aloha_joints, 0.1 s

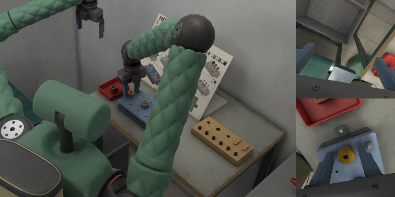R joints 148 -1 -135 112 -29 48 173, 591 129 69, -1 -1 -100, 93 -37 -1, 46. L joints 103 64 -79 102 100 -110 41, 719 439 183, 1 0 -100, 0 -100 0, 110. Torso joints 451. Camera -594 -631 1283, 65 37 -66, 54 -84 6
[1.796, 1.113, -1.383, 1.787, 1.749, -1.920, 0.714, 1.00, 2.581, -0.013, -2.360, 1.950, -0.512, 0.838, 3.016, 0.42, 0.451]

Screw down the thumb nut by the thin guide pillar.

[1.796, 1.113, -1.383, 1.786, 1.748, -1.920, 0.714, 1.00, 2.546, 0.024, -2.324, 1.954, -0.587, 0.858, 2.851, 0.42, 0.451]
